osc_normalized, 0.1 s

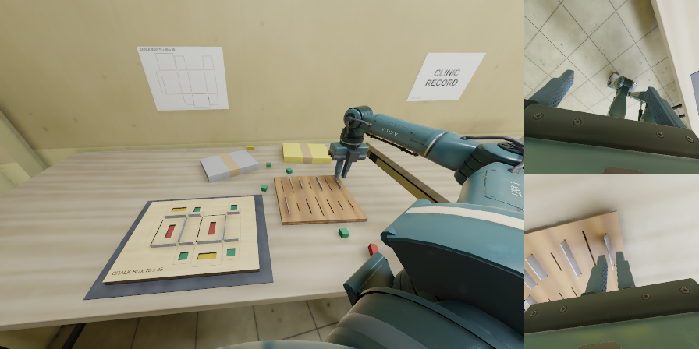R 377 -585 60, -1 0 -100, -51 -86 1, 15. L 360 369 127, 0 0 -100, 30 -95 0, 110. Base. Head -34 35. Camera 102 -50 423, 68 -46 -57, -56 -83 0

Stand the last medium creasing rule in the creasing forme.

[0.003, 0.000, -0.028, 0.000, 0.000, 0.000, 0.73, 0.000, 0.000, 0.000, 0.000, 0.000, 0.000, -1.00, 0.000, 0.000, 0.000, 0.000, 0.000]
